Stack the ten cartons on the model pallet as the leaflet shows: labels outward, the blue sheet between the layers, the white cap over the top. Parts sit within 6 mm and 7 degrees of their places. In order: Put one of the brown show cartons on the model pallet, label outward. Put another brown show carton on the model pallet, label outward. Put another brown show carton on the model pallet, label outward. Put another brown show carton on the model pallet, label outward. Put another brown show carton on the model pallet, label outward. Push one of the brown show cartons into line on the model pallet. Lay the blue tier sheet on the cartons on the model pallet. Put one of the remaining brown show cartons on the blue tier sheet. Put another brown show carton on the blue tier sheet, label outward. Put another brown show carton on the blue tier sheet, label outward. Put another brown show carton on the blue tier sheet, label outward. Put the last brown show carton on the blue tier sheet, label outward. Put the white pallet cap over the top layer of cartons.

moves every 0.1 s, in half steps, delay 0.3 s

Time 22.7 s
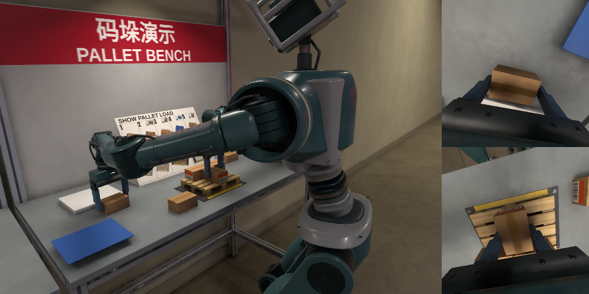C514 R489595512500600500429500429054e541536567 L405604473500600500439500421090e447544411

hold
L500500500500500500494
hold
hold
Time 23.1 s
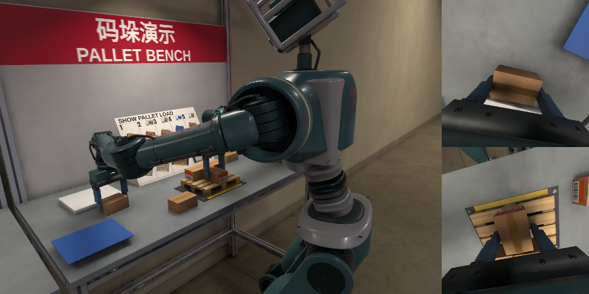C514 R489595512500600500429500429063e541536567 L405604473500600500439500420082e447544411

R500482500 L508492503500506500500
R503462502 L518484505500512500500
R515452514500498500500 L536468511500522500500
R528458530500494500518 L553454518500534500500
R550476555500490500500 L572446526500546500500
R570490575500488500500 L586444530500554500500
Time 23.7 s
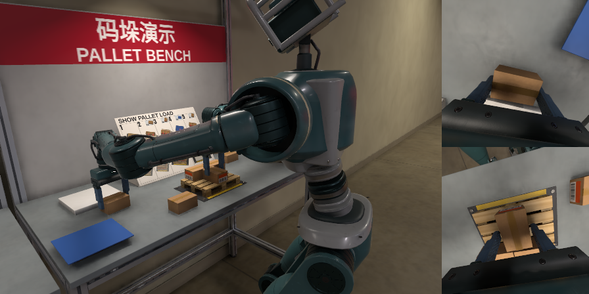C514 R490590513500600500430500429063e542533568 L407602473500600500435500424082e447544409

R590500593499486497500 L596444532498560499500e495478504
R599500601499482497500 L598444533498564499500e495472511
R604500604500480500500 L598450533500564500500e498480518
R605500607500480500500 L601460533500562500500e501486524
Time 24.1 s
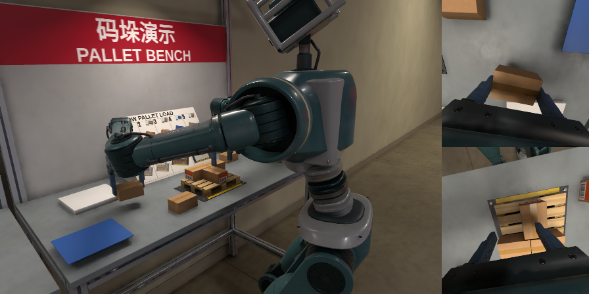C514 R501585525499600500435500424081e562531575 L423591479499600500413500450082e446540407

R607502611501482498500 L602476534499562497500
R606504612501482498500 L598490533498564499500
R605510610501480498500 L597498535499564497500
R605514607500480500500 L598500533500562500500
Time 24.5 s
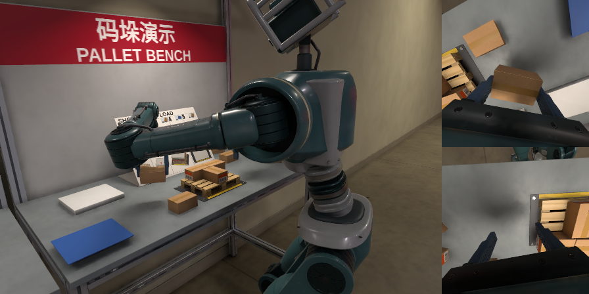C514 R523585547500600500446499416081e597527575 L443581486499600500400499494082e446537412

R605520607501480498500 L596502532500560500500
R603522606501482498500e572490452 L592500531500558500500
R590522593501484498500 L578500527501552498500
R574520577502486501500 L563500524501542498500
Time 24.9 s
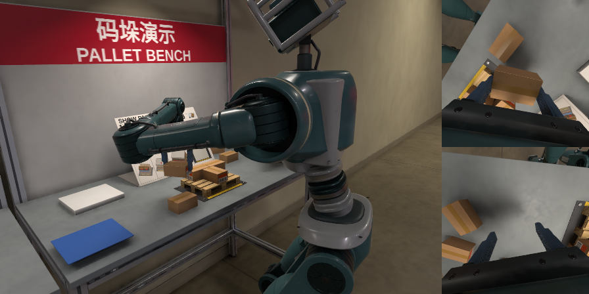C514 R542587567500600499456499410081e617523566 L461581492500600500406500533082e447538419

R551514553503490499500 L542508516500528500500
R531506532501494498500 L527512510500516500500
R512502515 L512510503500508500500
hold
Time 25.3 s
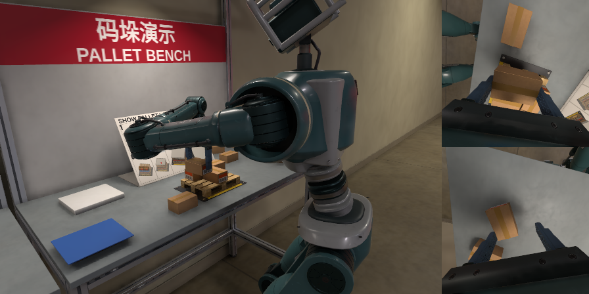C514 R562592588500600500468500405081e629521557 L479581498500600500426500567082e451538430

hold
R500500500
R500502500 L500502500
R497506501 L503516499
